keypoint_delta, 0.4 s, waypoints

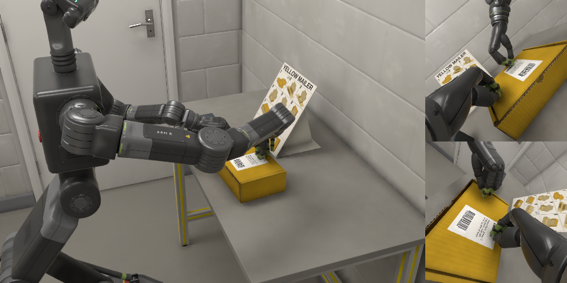R 139 908 1417, 0 100 0, -30 0 95, 0, tips 13 45 123, 22 49 125, 4 50 125, -12 51 122, -28 53 109. L 26 910 1492, 47 88 -1, -88 47 2, 0, tips 14 -45 123, 22 -52 126, 4 -50 126, -12 -51 122, -27 -53 109. Base. Camera 1802, -1 51 86, 100 3 0

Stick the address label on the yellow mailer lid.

R488504520501499499501499499t504515493i499491496m499496499r500500500l500500500 L501505500499501501499501501t501493498i499508497m500503499r500499500l500500500 B500500500
